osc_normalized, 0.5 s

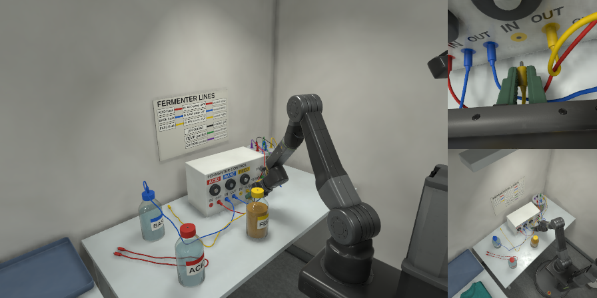R 624 -129 833, 71 14 -70, -12 -94 -31, 12. Base. Camera -205 795 1537, 70 -64 -33, -68 -73 -3

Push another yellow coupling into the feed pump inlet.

[0.051, -0.005, 0.002, 0.000, 0.000, 0.000, 1.00, 0.000, 0.000, 0.000]
